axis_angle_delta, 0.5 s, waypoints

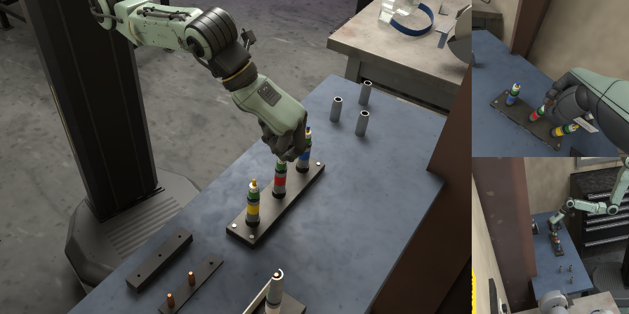R 609 106 154, 1 7 -100, 94 35 3, 0, tips 18 48 148, 31 67 150, 8 69 149, -13 50 69. Base. Camera 1077 -351 767, -57 43 -70, 60 80 0

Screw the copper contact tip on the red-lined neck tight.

position: 0.1 0.1 0.1; rotation: 0.01 0.07 -1.00 34.7; gripper: 0.0; thumb: 0.3 1.5 -0.5; index: -0.2 -0.7 -0.2; middle: 0.0 -0.7 -0.3; ring: 0.0 0.2 -0.1
base: 0.0 0.0 0.0
